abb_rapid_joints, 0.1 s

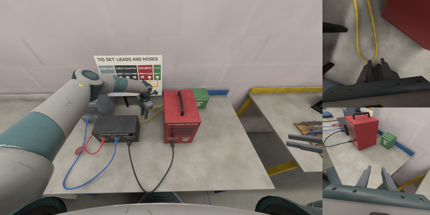R joints 30 105 -81 92 3 47 -124, 379 -630 1102, 53 55 -64, 72 -70 -1, 39. L joints 80 9 -124 58 -79 64 -1, 673 127 905, -10 12 -99, -76 -65 0, 34. Torso joints 930. Base. Head 0 50. Camera 132 -4 1650, 64 0 -77, 0 -100 0
T_ROB_R: MoveAbsJ [29.7,105.2,-80.8,91.8,3.5,46.7,-124.4], vmax, fine, tool0;
T_ROB_R: g_MoveTo 39.5;
T_ROB_L: MoveAbsJ [80.0,9.5,-124.2,58.2,-79.1,63.5,-0.9], vmax, fine, tool0;
T_ROB_L: g_MoveTo 34.3;
Set_torso [929.7];
Set_base [0.0,0.0,0.0];
Set_head [-0.1,50.0];

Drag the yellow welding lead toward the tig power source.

T_ROB_R: MoveAbsJ [29.7,105.2,-80.8,91.9,3.4,46.7,-124.4], vmax, fine, tool0;
T_ROB_L: MoveAbsJ [78.8,9.5,-124.4,57.8,-79.9,62.0,-1.7], vmax, fine, tool0;
Set_base [-0.1,0.0,0.0];
